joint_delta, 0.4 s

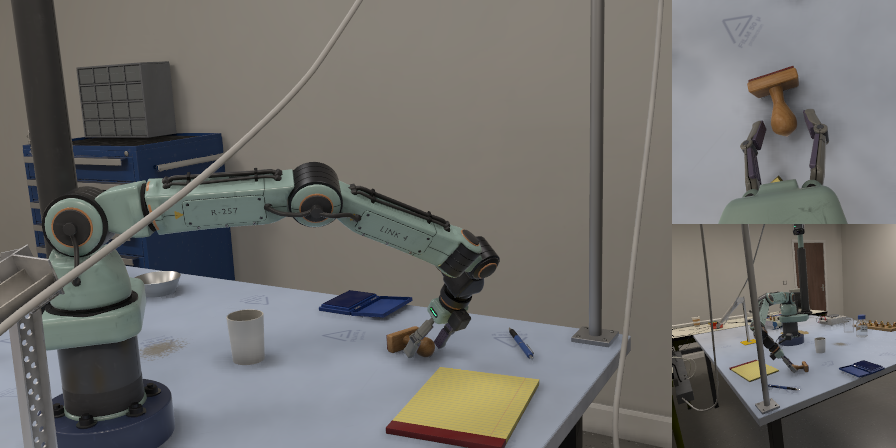R joints 10 82 23 47 -26 67 87, 476 122 772, -23 55 -81, 92 38 -1, 50. Camera 141 -987 1211, 18 96 -20, 98 -19 -6

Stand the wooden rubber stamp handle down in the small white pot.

R346321332700591352512535
